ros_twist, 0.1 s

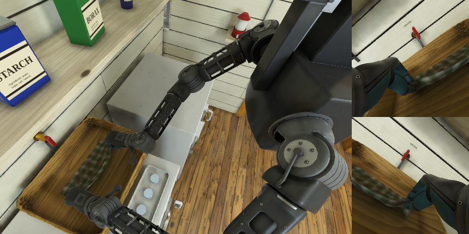R 618 72 76, 40 -10 -91, 89 -21 41, 0, tips 13 36 126, 21 51 126, 4 51 126, -13 47 121. L 676 301 60, 39 -9 -92, -89 22 -40, 0, tips 15 -35 125, 22 -50 126, 4 -49 127, -12 -47 122. Base. Camera 342 427 860, -1 -59 -80, -99 -11 9

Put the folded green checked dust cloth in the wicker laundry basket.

right_twist: {linear: {x: -0.099, y: 0.021, z: -0.098}, angular: {x: 0.06, y: 0.30, z: 0.00}}
right_gripper: {position: 0.000}
right_thumb: {thumb_x: 0.000, thumb_y: 0.000, thumb_z: 0.000}
right_index: {index_x: 0.000, index_y: 0.000, index_z: 0.000}
right_middle: {middle_x: 0.000, middle_y: 0.000, middle_z: 0.000}
right_ring: {ring_x: 0.000, ring_y: 0.000, ring_z: 0.000}
left_twist: {linear: {x: -0.097, y: 0.025, z: -0.087}, angular: {x: 0.06, y: 0.31, z: 0.00}}
left_gripper: {position: 0.000}
left_thumb: {thumb_x: 0.000, thumb_y: 0.000, thumb_z: 0.000}
left_index: {index_x: 0.000, index_y: 0.000, index_z: 0.000}
left_middle: {middle_x: 0.000, middle_y: 0.000, middle_z: 0.000}
left_ring: {ring_x: 0.000, ring_y: 0.000, ring_z: 0.000}
cmd_vel: {linear: {x: 0.000, y: 0.000}, angular: {z: 0.00}}
